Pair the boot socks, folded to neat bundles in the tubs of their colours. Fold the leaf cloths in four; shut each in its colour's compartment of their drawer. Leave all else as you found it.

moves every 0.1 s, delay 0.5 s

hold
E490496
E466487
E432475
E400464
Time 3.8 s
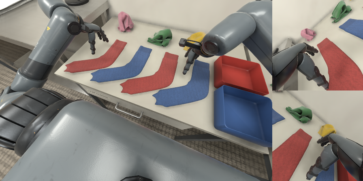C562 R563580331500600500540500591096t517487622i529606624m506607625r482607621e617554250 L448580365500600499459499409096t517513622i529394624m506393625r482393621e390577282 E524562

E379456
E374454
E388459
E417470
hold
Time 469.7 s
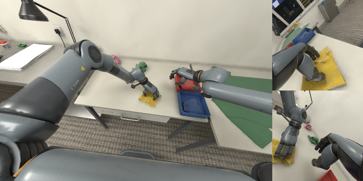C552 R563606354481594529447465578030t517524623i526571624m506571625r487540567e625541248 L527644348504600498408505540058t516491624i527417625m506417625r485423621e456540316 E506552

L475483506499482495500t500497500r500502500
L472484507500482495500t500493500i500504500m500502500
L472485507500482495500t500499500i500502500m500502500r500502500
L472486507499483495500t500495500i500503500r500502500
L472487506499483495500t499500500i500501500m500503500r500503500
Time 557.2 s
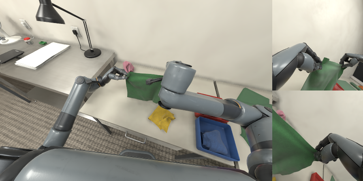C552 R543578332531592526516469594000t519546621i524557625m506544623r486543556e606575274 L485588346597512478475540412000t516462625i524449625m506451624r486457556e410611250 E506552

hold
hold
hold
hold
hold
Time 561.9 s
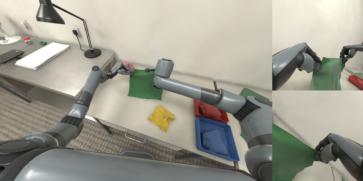C552 R548600367527594523530469590000t520546621i524557625m506544623r486543556e602571281 L490610379594531483470548418000t516462625i524448625m506451624r486457556e424606280 E506552

R502513513502496501500 L500512508503499504500
R502515515503496501500 L500515510504499505500
R502517515503496501500 L501516511505499506500
R502517514503496500500e501502499 L501517511505499506500
R503517513504496500500 L501516511505498506500
R503517513504496501500 L501518512505498507500
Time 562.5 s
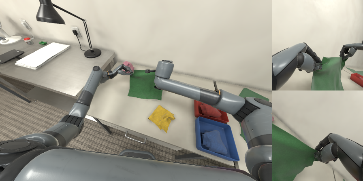C552 R548603370526593526527467590000t519546621i524557625m506544623r486543556e602572281 L490613380593534485469549419000t516462625i524448625m506451624r486457556e425606280 E506552

R503520514503496501500 L502520513505499508500
R503521514504496500500 L502520514506499508500
R503519511504496499500 L502518513506498509500
R502515506503497499500 L501513509507499509500
R500507499503498500500 L500505502510502506500
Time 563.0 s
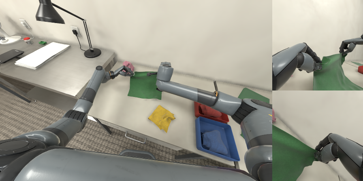C552 R549611378523592533521463590000t519546621i524557625m506544623r486543556e602573280 L490621386589545491466553422000t516462625i524448625m506451624r486457556e428603285 E506552

R499501492 L499500496511505504500
R499499486 L498498492510505503500
R499500484501500500500e507499493 L498498491508505503500
R498499485e506498494 L497499490507504502500
R498499488e504499496 L498498492505502501500
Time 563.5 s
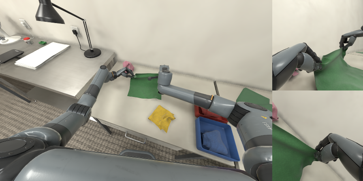C552 R550620384521590539515458589000t519546621i524557625m506544623r486543556e600577279 L491631392582558498458556428000t516462625i524448625m506451624r486457556e432599292 E506552

L498499496502501501500
hold
hold
hold
hold
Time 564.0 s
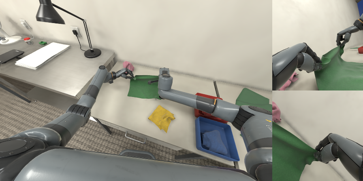C552 R549620377520589541515456589000t519546621i524557625m506544623r486543556e603578276 L491631389579562501450564442000t516462625i524448625m506451624r486457556e432600291 E506552

R500501496501500499500 L499501497502501500500
R499504492 L499503495503503501500
R498508488502501500500 L498504493505504502500
R497510485 L498504491506505503500
R496512483502500499500 L498504489507506503500
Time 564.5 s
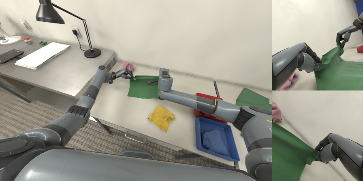C552 R548621376521589541515456589000t519546621i524557625m506544623r486543556e603578275 L491631388578562501449564443000t516462625i524448625m506451624r486457556e431600290 E506552

R497511484 L498504489507506503500
R497511484502500499500 L498505489506506503500
R497511485 L498505489506507503500
R497512484502500500500e502504493 L499505488507507503500
R498511484503500500500 L499504488507507503500
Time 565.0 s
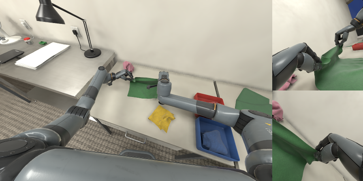C552 R547624370521588543515454587000t519546621i524557625m506544623r486543556e604580273 L490633385576565501444567451000t516462625i524448625m506451624r486457556e431600289 E506552

R498511484503500499500 L498504487507508504500
R498511484503500499500 L498504487507509504500
R498510486503500500500 L498505488506508503500
R498509487503500500500 L498504490505507502500
R498507490 L498502492504506502500
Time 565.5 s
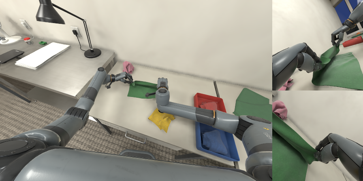C552 R546630362523586546514450585000t519546621i524557625m506544623r486543556e605584269 L489636379573569500435569467000t516462625i524448625m506451624r486457556e430601288 E506552

R498505493501500500500 L499501494503504502500
R499503497 L499501497502502501500
hold
L500499500
hold
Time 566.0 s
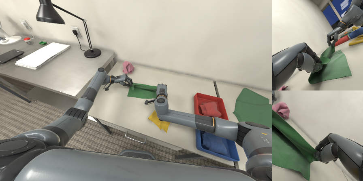C552 R545636354523583551514446583000t519546621i524557625m506544623r486543556e605587265 L488638373569573498428568485000t516462625i524448625m506451624r486457556e428602287 E506552

hold
hold
R501496503 L500498502499498500500e496500500
R501492506499500500500 L500496504497496499500
R501488510498499500500e502491508 L500494506495493498500
R502485513498499500500 L501492508494491498500
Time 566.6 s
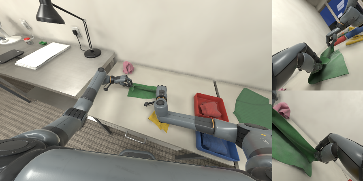C552 R544637353523583551514445582000t519546621i524557625m506544623r486543556e605588264 L488638371568573498427567488000t516462625i524449625m506451624r486457556e428602287 E506552

R502484515498499500500 L501492509494491498500
R502485515498500501500 L501493509494491498500
R502485516498500501500 L500493509494491497500t506458478
R502485516498499500500 L500492509494492496500
R502485516 L500493509493493496500
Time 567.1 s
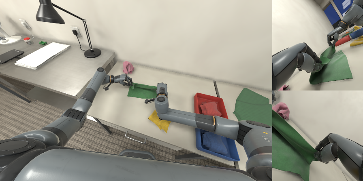C552 R545633357523584550513447584000t519546621i524557625m506544623r486543556e605586265 L488636373569572499429568479000t516462625i524449625m506451624r486457556e427602286 E506552

R503485517499500500500 L501493509493493496500
R503487518e498491510 L501494509493493496500
R503489519498500500500 L500496509493493496500
R503494519 L500498512493494497500
R503498521499500501500 L501500514493494497500
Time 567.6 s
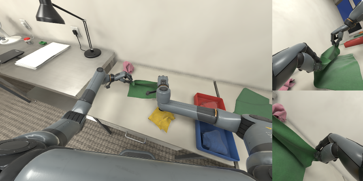C552 R546625365522586547513450586000t519546621i524557625m506544623r486543556e605582270 L489632379573568502438568460000t516462625i524449625m506451624r486457556e426604284 E506552

R503502523499500501500 L502502516492493497500
R503503523 L502504516492494498500
R502503516 L501503512495496499500
R501502506 L500502505
R500501492502500500500e504499497 L499500494504502501500
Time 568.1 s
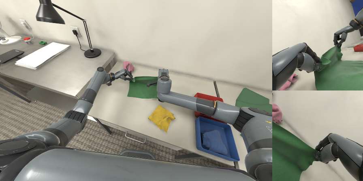C552 R547620375522587544513453587000t519546621i524557625m506544623r486543556e604578275 L489630384577563502448565444000t516462625i524449625m506451624r486457556e428603285 E506552

R498500481503500499500 L498499485509506503500
R498502478503500499500 L498500483511509504500
R497506480502500500500 L498503485510509505500
R498511483502500500500 L499507488510509505500
R498515484503500499500 L499510489509509505500
